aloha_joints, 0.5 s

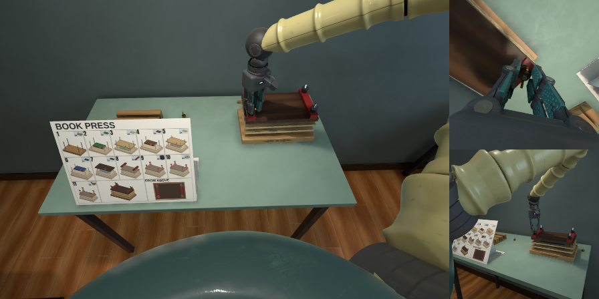R joints 128 43 37 109 -70 -60 -147, 711 -279 187, 0 -1 -100, -25 97 -1, 24. Torso joints 681. Head -14 52. Camera 123 -20 723, 60 -15 -78, -25 -97 0
[2.233, 0.759, 0.646, 1.899, -1.224, -1.049, -2.569, 0.21, 0.681, -0.251, 0.902]

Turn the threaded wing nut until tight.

[2.236, 0.751, 0.637, 1.897, -1.214, -1.041, -2.505, 0.00, 0.681, -0.250, 0.902]
